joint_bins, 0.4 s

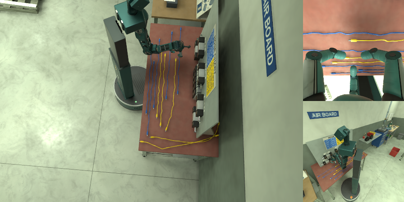R joints 35 6 122 37 -105 132, 387 -139 147, 0 -1 -100, -87 -50 0, 41, tips 0 -29 136, 25 14 136, -25 14 137. Torso joints 765. Base. Camera -346 -1001 2122, 15 26 -95, 90 -43 3

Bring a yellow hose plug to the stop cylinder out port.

128 128 128 128 128 128 71 128 128 128 128 128 128 128 128 128 99 128 128 128
